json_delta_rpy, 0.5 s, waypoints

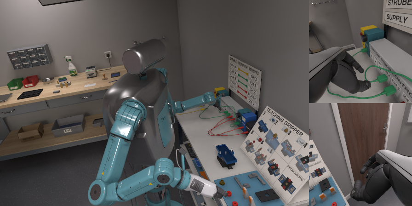R 399 -360 263, 39 60 -70, 84 -54 0, 12, tips 17 28 106, 18 66 108, 6 43 74. L 374 546 91, 48 26 -84, 47 -88 0, 14, tips 15 -26 125, 15 -67 126, 7 -43 74. Base. Camera 425 -960 933, -30 84 -45, 95 28 -13

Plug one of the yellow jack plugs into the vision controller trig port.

{"right": {"position": {"x": -0.2, "y": 0.4, "z": 0.0}, "thumb": {"thumb_x": -0.4, "thumb_y": -0.7, "thumb_z": 0.0}, "index": {"index_x": 0.0, "index_y": -0.1, "index_z": 0.0}, "middle": {"middle_x": 0.0, "middle_y": 0.1, "middle_z": -0.6}}, "left": {"position": {"x": -44.0, "y": -20.7, "z": 26.5}, "rotation": {"roll": 0.0, "pitch": 0.4, "yaw": 0.1}, "grip": 0.13, "thumb": {"thumb_x": 0.0, "thumb_y": -1.6, "thumb_z": 0.1}, "index": {"index_x": 0.0, "index_y": 0.8, "index_z": 0.1}, "middle": {"middle_x": -0.1, "middle_y": -0.3, "middle_z": -1.4}}}
